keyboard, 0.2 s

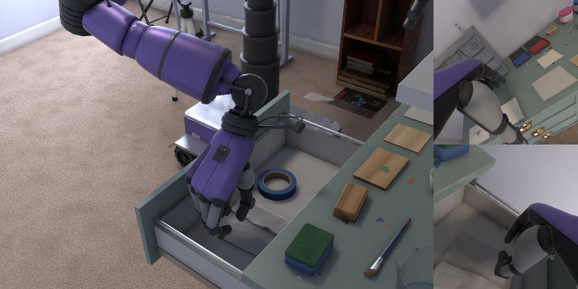R -15 905 845, 8 100 0, -65 5 -76, 12, tips 29 55 196, 30 110 199, 11 76 130, -17 70 116, -37 68 104. L 601 624 1285, 0 100 0, -76 0 65, 168, tips 26 19 216, 37 -182 218, 7 -183 219, -22 -184 213, -49 -181 180. Camera 979, -4 61 79, 100 6 0

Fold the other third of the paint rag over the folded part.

R> d3 f14 s7 i1 l1
